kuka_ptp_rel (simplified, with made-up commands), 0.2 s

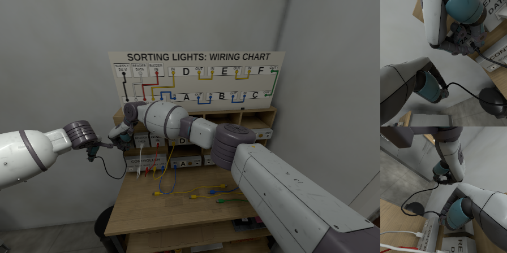R joints 96 -6 -82 55 90 -57 -34, 764 354 233, 16 -2 -99, 3 100 -1, 0, tips 23 45 153, 24 70 155, 9 56 79. L joints 82 69 -73 110 35 -82 53, 695 490 228, -1 39 -92, -96 -27 -10, 0, tips 22 -46 153, 25 -73 154, 8 -56 78. Torso joints 539. Base. Head 0 29. Camera 157 0 695, 88 0 -48, 0 -100 0

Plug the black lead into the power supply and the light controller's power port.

R: PTP_REL {A1 -0.13, A2 -0.04, A3 0.25, A4 -0.15, A5 0.29, A6 -0.22, A7 -1.39}
